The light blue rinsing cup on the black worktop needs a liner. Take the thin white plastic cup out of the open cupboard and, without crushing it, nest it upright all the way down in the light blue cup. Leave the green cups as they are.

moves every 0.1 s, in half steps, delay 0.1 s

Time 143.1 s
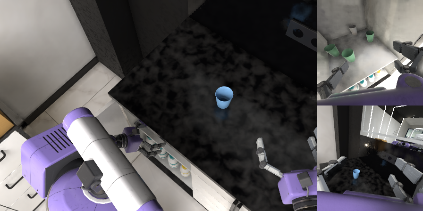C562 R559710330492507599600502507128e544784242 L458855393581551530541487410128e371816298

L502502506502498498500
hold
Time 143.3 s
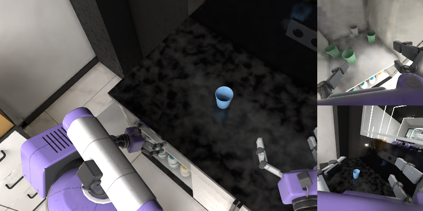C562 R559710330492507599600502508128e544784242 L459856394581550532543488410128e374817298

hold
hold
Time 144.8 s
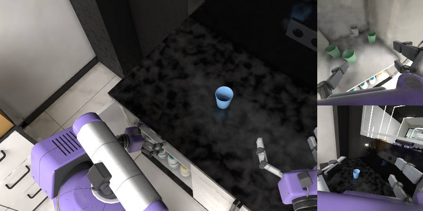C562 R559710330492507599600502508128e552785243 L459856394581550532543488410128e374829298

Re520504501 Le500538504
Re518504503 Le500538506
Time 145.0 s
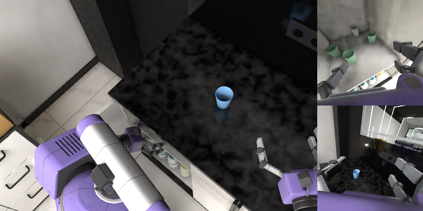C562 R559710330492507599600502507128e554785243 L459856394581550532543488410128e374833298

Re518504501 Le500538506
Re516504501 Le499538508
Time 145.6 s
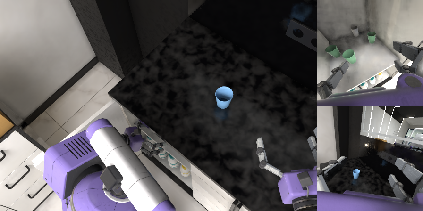C562 R558710330492507599600502508128e559786243 L459856394581550532543488410128e373845300

Re506502500
hold
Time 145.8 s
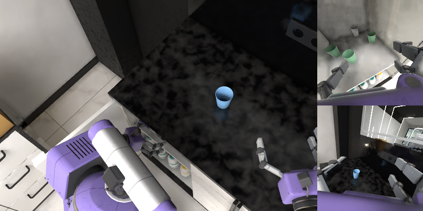C562 R559710330492507599600502507128e560786243 L459856394581550532543488410128e374847301

R500502500 L500502500
hold
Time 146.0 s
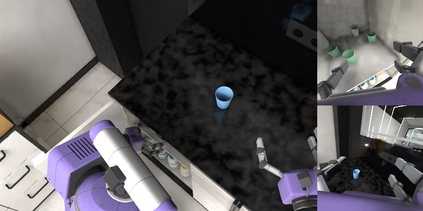C562 R558710330492507599600502507128e560786243 L459856394581550532543488410128e374848301

hold
hold
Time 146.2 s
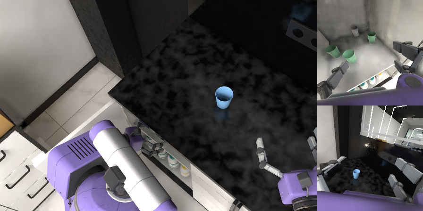C562 R558710330492507599600502507128e560786243 L459856394581549532543488410128e374848301

L502504502500500500480
L515514517
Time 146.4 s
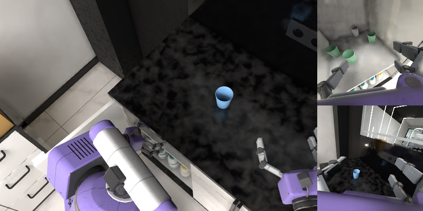C562 R558710330492507599600502507128e560786243 L459856394581549532543488410128e374848301

L532524534
L548534553
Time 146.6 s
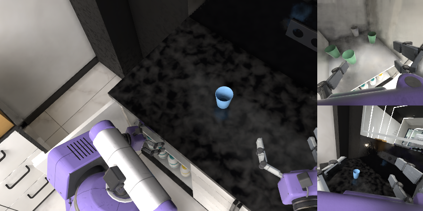C562 R558710330492507599600502507128e560786243 L461858397581549532543488410128e375849303

L558540564
L565540571498500502500
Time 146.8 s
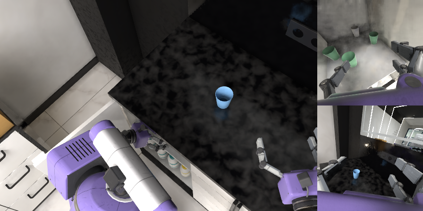C562 R558710330492507599600502507128e560786243 L467862403581549532542488410113e378852309

L569536573e561530578
L573530573e567524577
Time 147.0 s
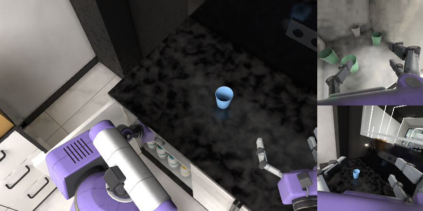C562 R558710330493507599600502507128e560786243 L475866411581550531542487410108e384855318

L575526573500498502500e565514577
L575518573500498504500e565506577
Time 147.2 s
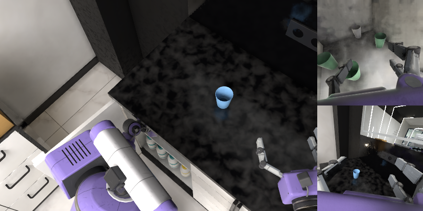C562 R559710330492507599600502507128e561787243 L483869418581550531542487410108e391858326

L577514574e569502575
L579510574500498502500e571496573
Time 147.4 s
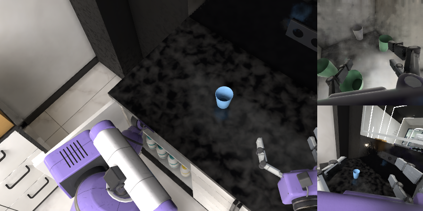C562 R558710330493507599600502507128e561786243 L491871426580551531542487410108e398859335

L579508572500496502500
L579504572500494504500
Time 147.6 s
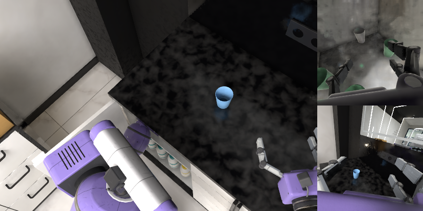C562 R559710330493507599600502507128e561786243 L500872434580552531543487411108e406859343

L581500570
L583500570500494502500e576474565
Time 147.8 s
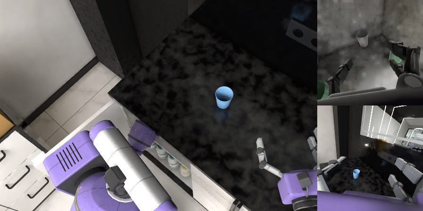C562 R558710330493507599600502507128e560786243 L509873442579553532544488411108e413857351

L581502570498494502500e578468562
L582504564498494502500e576462559
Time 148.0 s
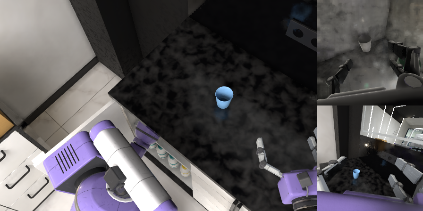C562 R558710330493507599600502507128e560786243 L518873449578553533546487412108e421854358

L580506560500494502500
L567510547
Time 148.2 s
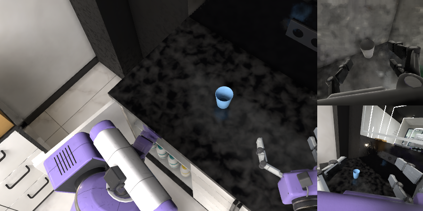C562 R558710330493507599600502507128e561786243 L528873456577554534547487413108e430850365

L548510533500496502500
L527508518
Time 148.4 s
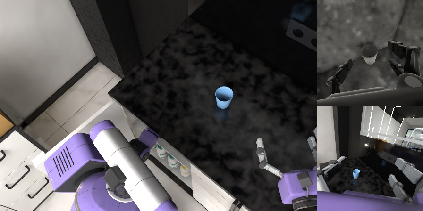C562 R559710330493507599600502507128e561786243 L534875461577554535548487413108e436845371

L511502509
L502502502
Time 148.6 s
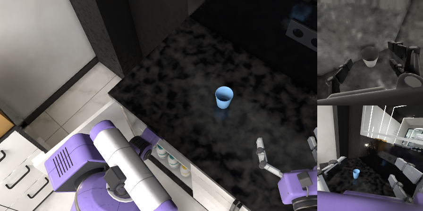C562 R559710330493507599600502507128e561786243 L537875462576555535549487414108e439843373

hold
hold
L512504507502500500480
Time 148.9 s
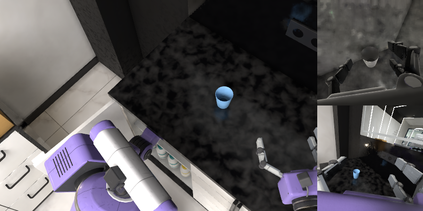C562 R558710330492507599600502507128e561786243 L537875463576555535549487414108e439843374

L523508514
L529512516
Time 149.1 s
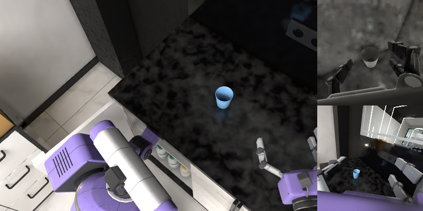C562 R559710330492507599600502507128e561787243 L537875463576555536549487414108e440842374

L529514516
L525514514
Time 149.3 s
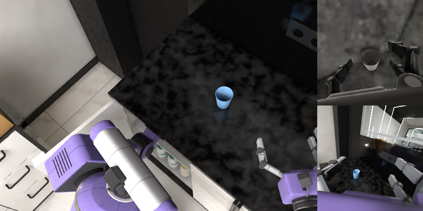C562 R559710330492507599600502507128e561787243 L541877465576554536549488414108e442840377

L521514512
L512510505
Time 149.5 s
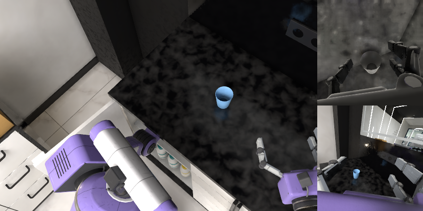C562 R558710330492507599600502507128e561786243 L544878466576554536549488414108e444837379

L504504502
hold
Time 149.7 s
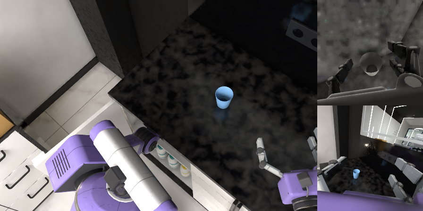C562 R558710330493507599600502507128e560786243 L546879467576554536549488414107e446835380

L500498500500500500471
hold
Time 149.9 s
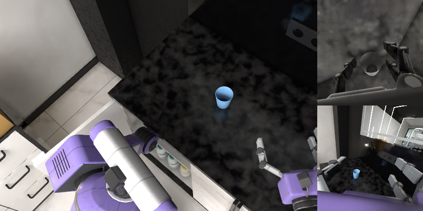C562 R558710330492507599600502507128e561786243 L546880467576554536549488414088e446835381

hold
hold
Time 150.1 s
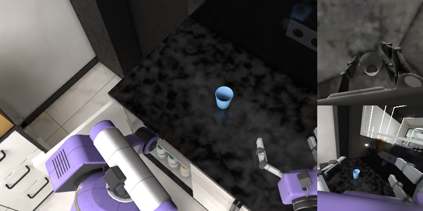C562 R558710330492507599600502507128e561786243 L546879467576554536549488414065e446835381

hold
L500500500500500500497
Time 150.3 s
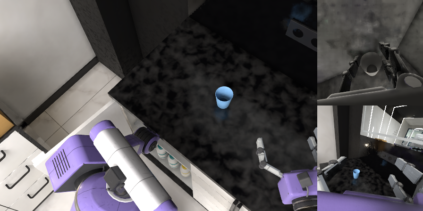C562 R558710330492507599600502507128e561787243 L546879467576554536549488414064e446835381

L500496500
L498488498
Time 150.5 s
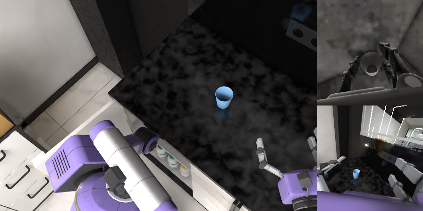C562 R558710330492507599600502507128e561787243 L546879467576554536549488414063e446835381

L494482496e501508488
L488480493
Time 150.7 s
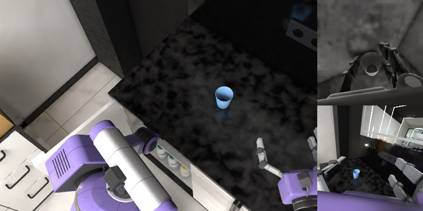C562 R559710330492507599600502507128e561787243 L545878467576554536549488414062e445836380

L486482493
L490488495
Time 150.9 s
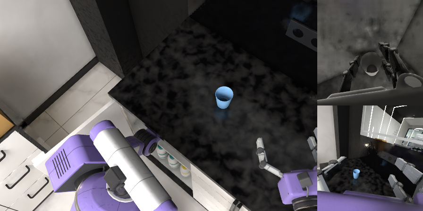C562 R558710330492507599600502507128e561787243 L545876467576554536549488414062e445837378

hold
hold
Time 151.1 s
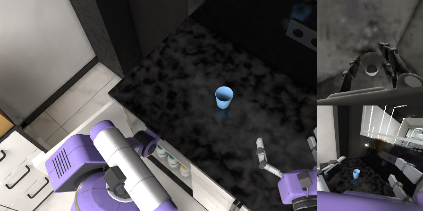C562 R558710330492507599600502507128e561787243 L543874466576554536549488414062e444838377

hold
L483500483
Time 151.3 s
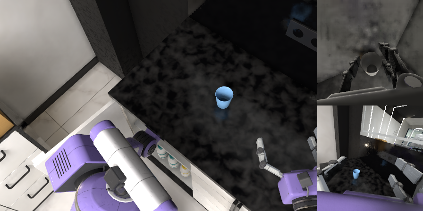C562 R559710330492507599600502507128e561787243 L543875466576554536549488414062e444838377

L462500465
L441502448
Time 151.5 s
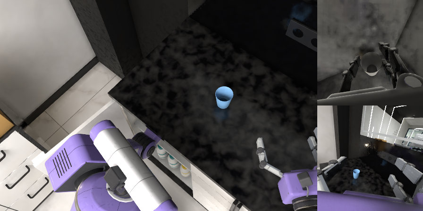C562 R559710330492507599600502507128e561786243 L542874465576554536549488414062e443840376

L430500439e447552430
L425502431e443548424
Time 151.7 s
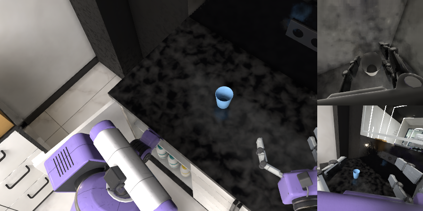C562 R559710330492507599600502507128e561787243 L534874458576555536549488414062e437845370

R500500500 L423500430e439542426
L421500430e437536427
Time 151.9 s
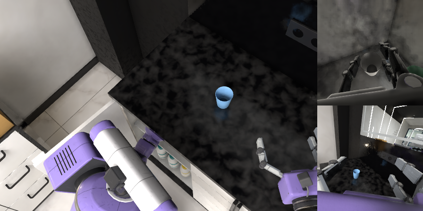C562 R559710330492507599600502508128e561787243 L527874452576554536550488414062e431850362

L421502430e437530427
L423500430e437524427
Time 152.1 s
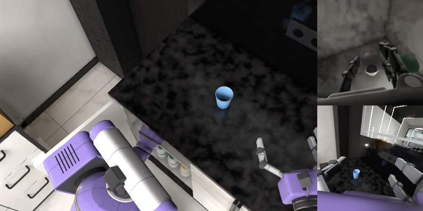C562 R558710330492507599600502508128e561787243 L516874443576554536550488414062e424855354

L423498430e437518427
L421496428e435514427
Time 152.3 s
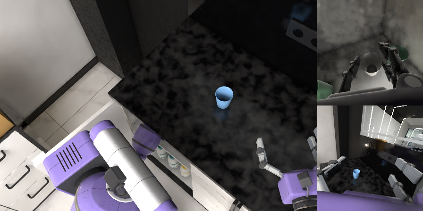C562 R559710330492507599600502508128e561787243 L508874435576554536550488414062e417857346

L421494428500502500500e435508427
L423492430e435502427
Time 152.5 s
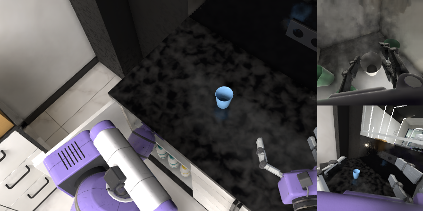C562 R559710330492507599600502508128e561787243 L499873428576554536550488414062e410859338

L423490430500502498500e435496429
L421488430e433490429
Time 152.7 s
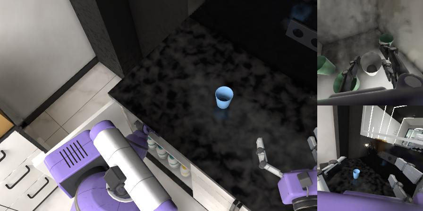C562 R559710330492507599600502508128e561787243 L490872420576554536549489414062e403859330

L423486430498504500500e433484429
L423484430e433478429
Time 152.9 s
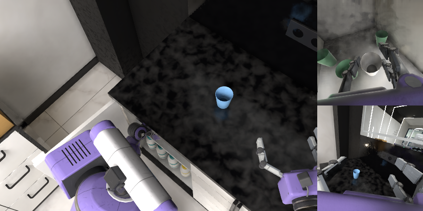C562 R558710330492507599600502508128e561787243 L482871413576554536549488414062e396858321

L423484430e431474427
L425482431500502500500e431468427
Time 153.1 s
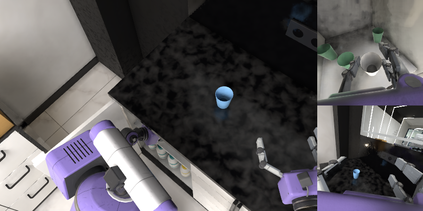C562 R559710330492507599600502507128e560787243 L473869406576554535548488413062e389856314

L428480435500504500500e435462431
L440482446e446464444
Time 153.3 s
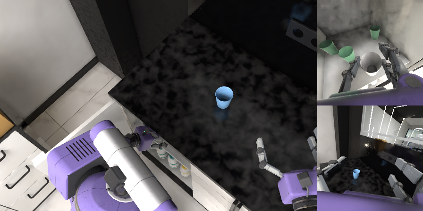C562 R559710330492507599600502507128e561787243 L465867398576554535548488413062e381852306

L455488461
L474494476
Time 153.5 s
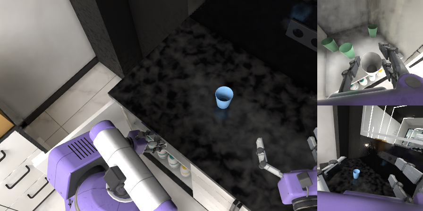C562 R558710330492507599600502507128e560787243 L460865394577555534547489413062e375848299

L489496489
hold
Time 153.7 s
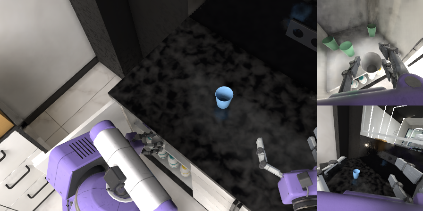C562 R558710330492507599600502507128e561787243 L456865391577554534547488412062e372846296

hold
hold
R500502500 L500502500
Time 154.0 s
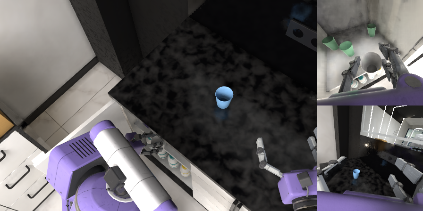C562 R558710330492507599600502507128e561787243 L456864391577554534547488412062e372846296

hold
Re496500500 Le500488498
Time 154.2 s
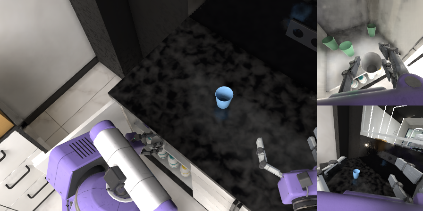C562 R558711330492507599600502507128e560787243 L456865391577554534547488412062e372846296

Re492500501 Le500478498
R500502500e490500501 L498502500e498474496
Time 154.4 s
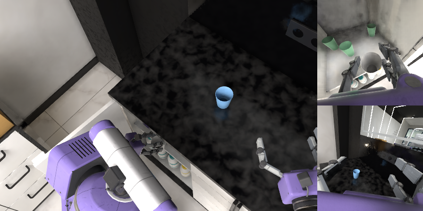C562 R559710330492507599600502507128e560787243 L456864391577554534547488412062e372845295

Re488502499 Le498472496
Re486500499 Le500468496
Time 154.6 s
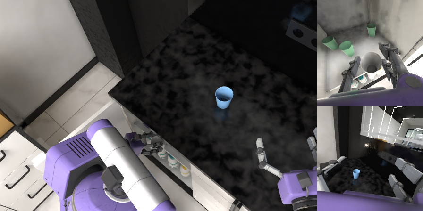C562 R558711330492507599600502507128e559787243 L456865391577554534547488412062e372842295

Re484498499 Le500466496
Re484498499 Le500466498
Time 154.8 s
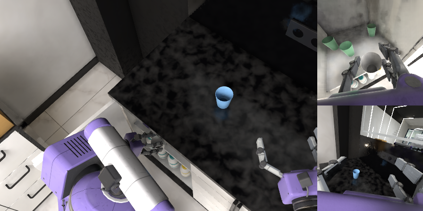C562 R559711330492507599600502507128e558787243 L456865391577554534547488412062e372839295

Re484498499 Le500466498
Re482496499 Le500466500
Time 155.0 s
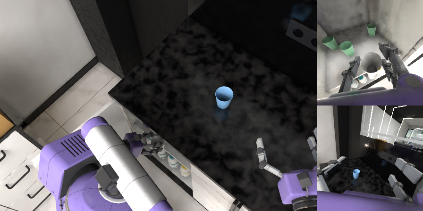C562 R559711330492507599600502507128e556787243 L456865391577554534547488412062e371835294

R500500500e482496499 Le500466500
Re480496497 Le500466502
